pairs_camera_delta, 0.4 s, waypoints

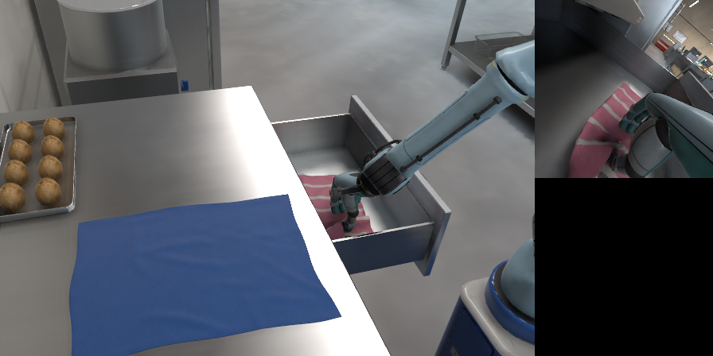R 186 95 1237, -3 78 62, -25 -61 75, 47, tips 18 23 148, 25 88 149, 4 88 149, -15 89 145, -33 92 130. Camera 1509, 3 -78 -63

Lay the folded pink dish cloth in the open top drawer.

position x=+1 y=-15 z=-12 grip=+2 thumb thumb_x=+0 thumb_y=-1 thumb_z=+0 index index_x=+0 index_y=+2 index_z=+0 middle middle_x=+0 middle_y=+0 middle_z=+0 ring ring_x=+0 ring_y=+1 ring_z=+0 little little_x=+0 little_y=+0 little_z=+0
